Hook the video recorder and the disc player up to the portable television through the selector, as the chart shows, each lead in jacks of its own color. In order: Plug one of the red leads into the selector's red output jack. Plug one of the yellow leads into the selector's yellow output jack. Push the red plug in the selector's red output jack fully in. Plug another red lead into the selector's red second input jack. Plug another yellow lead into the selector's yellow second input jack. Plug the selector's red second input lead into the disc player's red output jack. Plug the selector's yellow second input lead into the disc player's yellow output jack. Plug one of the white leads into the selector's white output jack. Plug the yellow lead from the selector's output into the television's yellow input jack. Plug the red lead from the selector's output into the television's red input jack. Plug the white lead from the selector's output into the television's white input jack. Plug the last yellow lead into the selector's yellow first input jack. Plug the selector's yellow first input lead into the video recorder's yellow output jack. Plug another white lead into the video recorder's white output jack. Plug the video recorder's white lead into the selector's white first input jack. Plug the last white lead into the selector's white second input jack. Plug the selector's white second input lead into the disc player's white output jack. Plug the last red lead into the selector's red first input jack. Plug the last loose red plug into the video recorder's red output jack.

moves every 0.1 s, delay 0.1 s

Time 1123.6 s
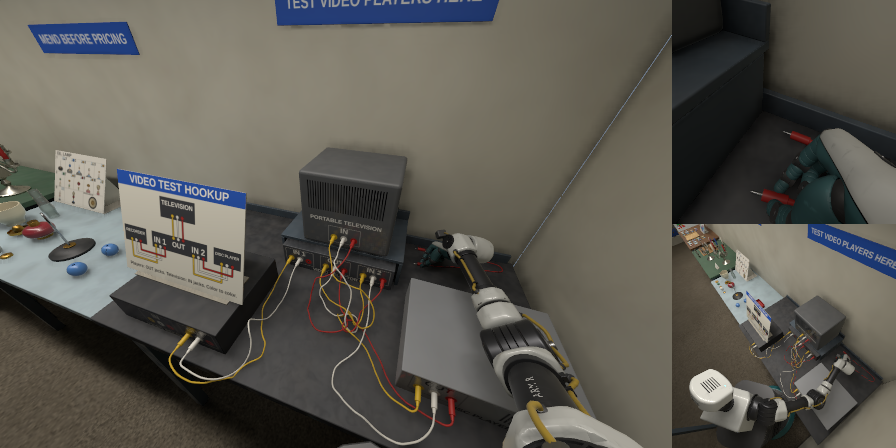C535 R586654403453588504523508597000t516535624i516556625m507543571r490540563l479539556e583604298 E479532

Rm500500497r500500497l500500498
hold
Rm500500497r500501497l500500498
R500496497500500500500
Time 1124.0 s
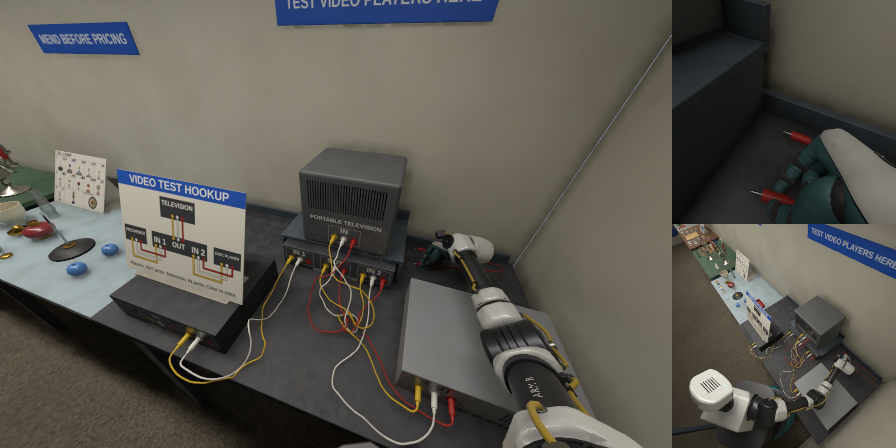C535 R586654403453588504524508597000t516535624i516556625m507544567r490540559l479540553e583604298 E479532

R500491496m500500497r500501498l500501498
R500485496501500501500
R500480496502500501500t501507498i501493497m500501498r500501499l500501499
R500477496502500501500t500504499i500496499r500502499l500501500
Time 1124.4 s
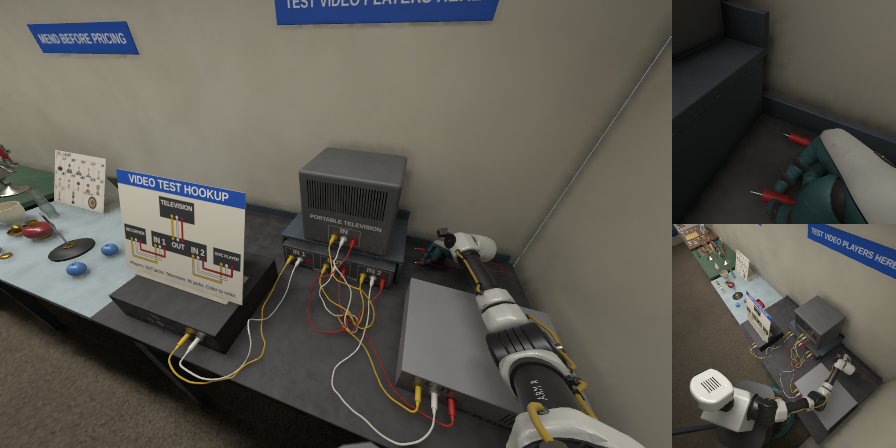C535 R586651402452588505523508597000t516535624i516556625m507544564r490541557l478541551e585604296 E479532

R501476495502499501500m500501501r500501501l500500501
R501476494m500500502
R500477493501499500500t501505499i501494498l501500501
R500477492
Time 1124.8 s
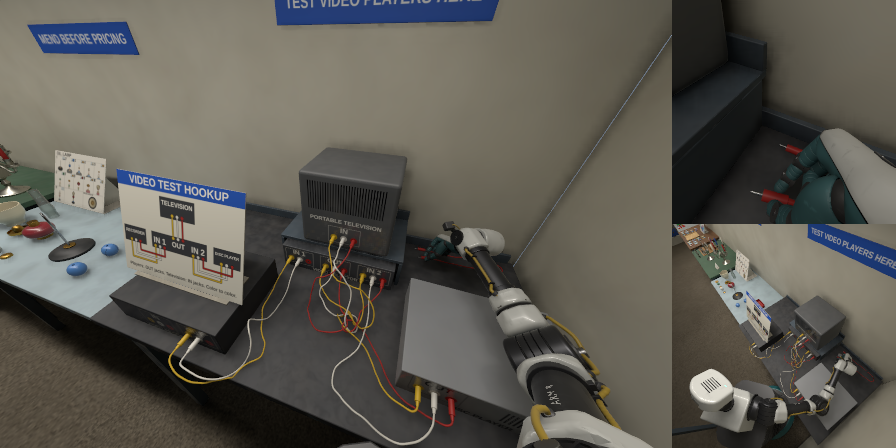C535 R586642401452587506523506597002t516534624i516557625m507545565r490542557l478541552e591602293 E479532

R500478491501499499500
R500478491502499499500
R500478490502499499500
R500478490501499499500
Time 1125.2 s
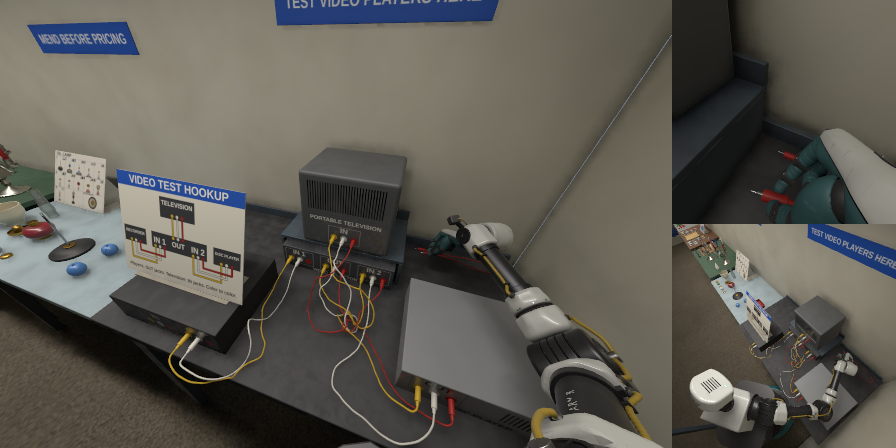C535 R586634398453588507522504598001t516534624i516556625m507545565r490543558l479541552e597598289 E479532

R500478491501499499500
R500480492501499499500
R500483493
R500486494
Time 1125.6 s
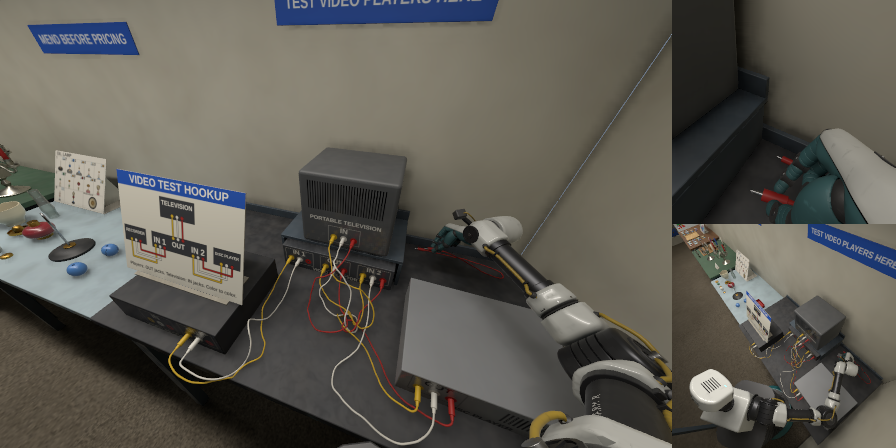C535 R587627395454588508521502598001t516534624i516556625m507545565r490543558l479541552e604591285 E479532

R499489495
R499494496501500500500
hold
hold
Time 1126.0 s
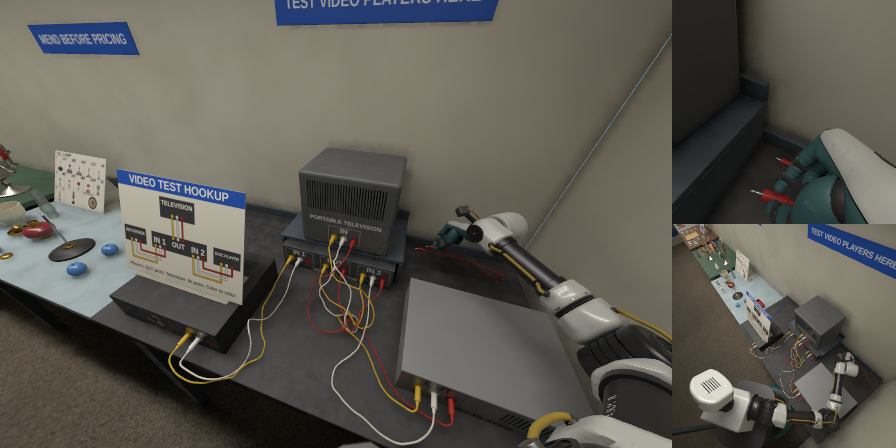C535 R587624394454589508521501598001t516534624i516556625m507545565r490543558l479541552e608586284 E479532

hold
hold
R498498499
R497498500 B500500499
R496498501500499499500 B500501497
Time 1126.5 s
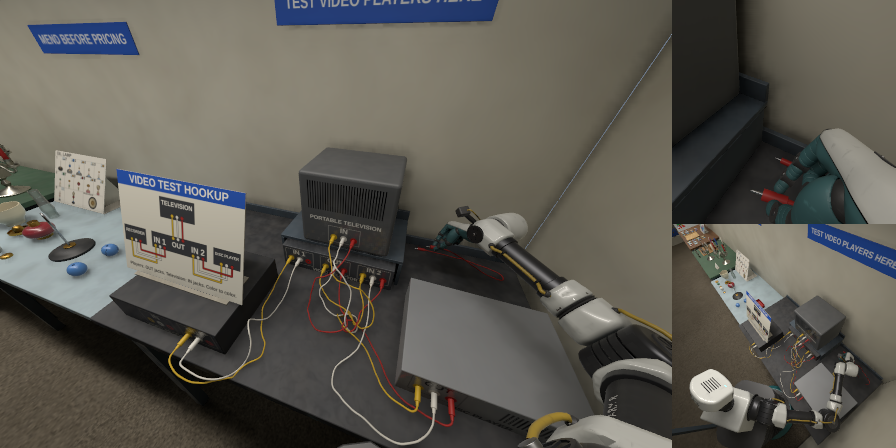C535 R587624394454588509521501598001t516534624i516556625m507545565r490543558l479541552e608586283 E479532

R494498502 B500501495
R491498503500498500500 B500502493
R489497506500498500500 B500502490
R487498507500497500500 B500503488
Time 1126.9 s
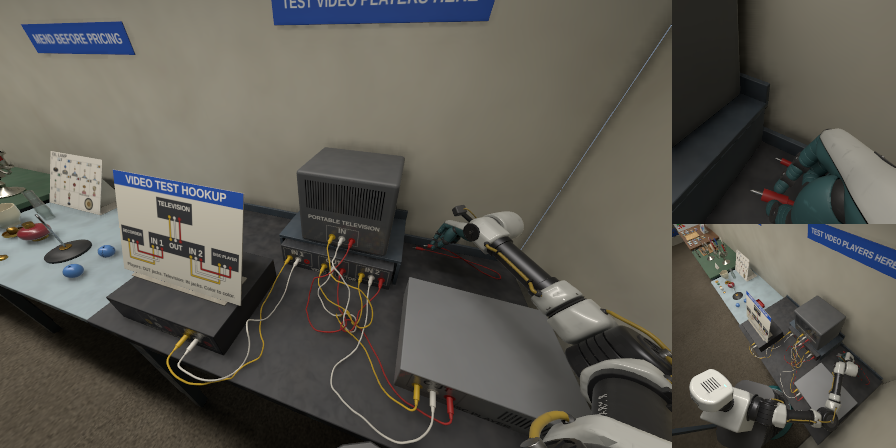C535 R585624395454589508519501598001t516534624i516556625m507545565r490543558l479541552e605589285 E479532

R485498508500497500500 B499503486
R483499509500497500500 B499503485
R481498510500497500500 B499503483
R479498511500496500500 B500504481
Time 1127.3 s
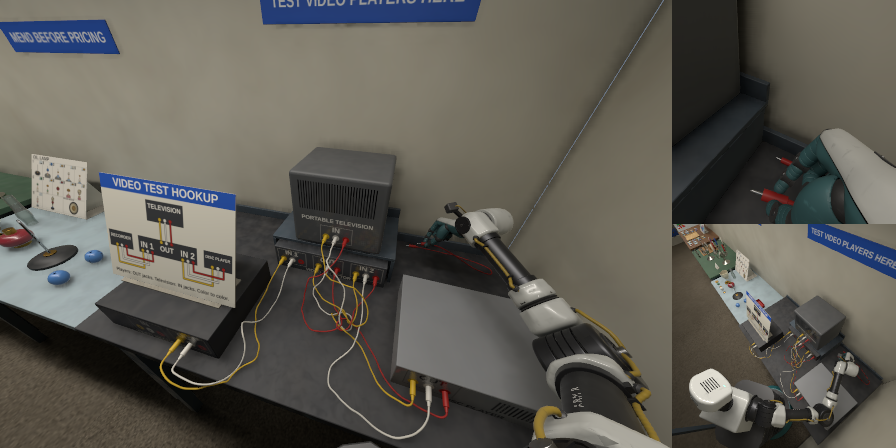C535 R579624399454589506515501599001t516534624i516556625m507545565r490543558l479541552e598596291 E479532

R477498512501496500500 B500505479
R475498512501496499500 B500505478
R474498513500496499500 B499505477
R474497513500495500500 B499505477
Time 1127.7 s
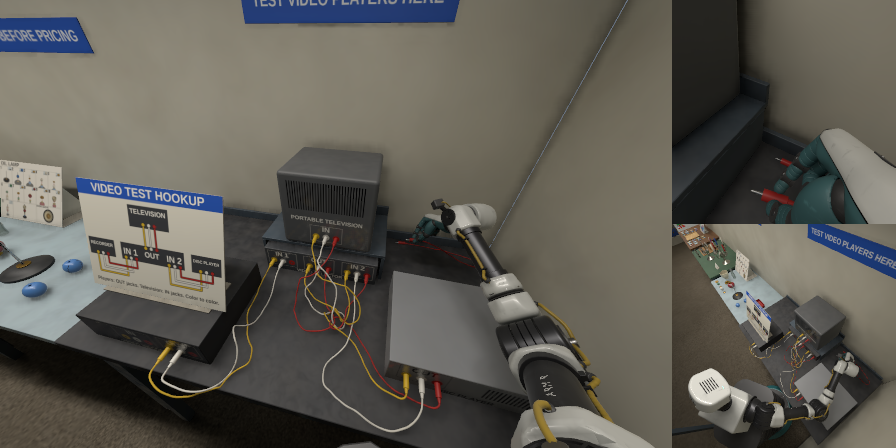C535 R571624404454589504510501600001t516534624i516556625m507545565r490543558l479541552e587600298 E479532

R473498513500495500500 B499505476
R472498512500495500500 B500505475
R470498512500495500500 B500506474
R470498512501495500500 B500506474
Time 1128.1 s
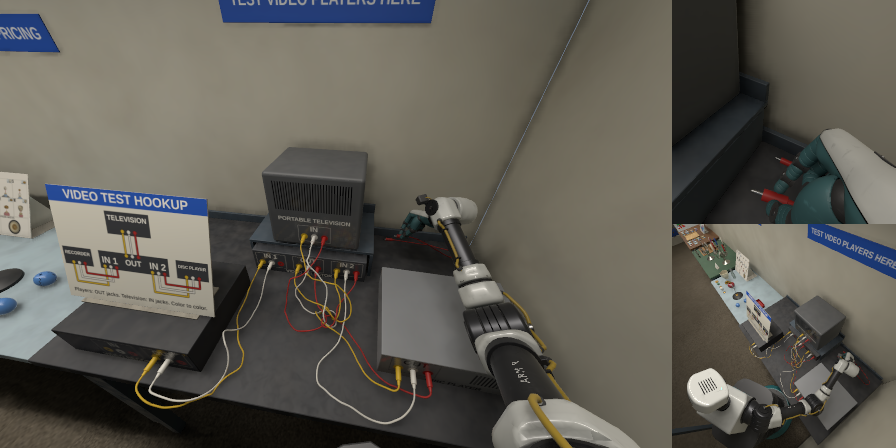C535 R560624410454589500503501600001t516534624i516556625m507545565r490543558l479541552e575601306 E479532

R470498511501495499500 B499506475
R471497510501495499500 B499505475
R472497509500495500500 B499505475
R472498509500495500500 B500505476
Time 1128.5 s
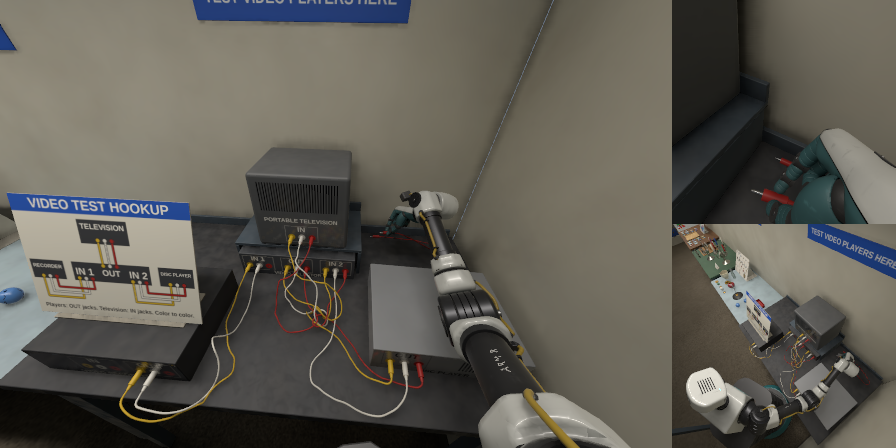C535 R549624414454589497495501600001t516534624i516556625m507545565r490543558l479541552e564599312 E479532

R472498508500496500500 B500505477
R472498507500496500500 B499505478
R474498506500496500500 B499505479
R477497505501496500500 B499505481
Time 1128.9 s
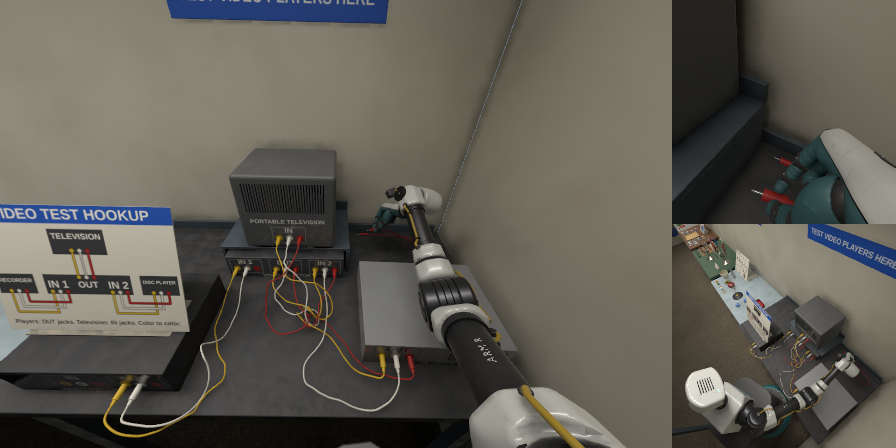C535 R538624418454589494489502599001t516534624i516556625m507545565r490543558l479541552e555595317 E479532

R478497505501496500500 B500504482
R480498504500497500500 B500503483
R483498503500497499500 B500503485
R485498502 B499503487
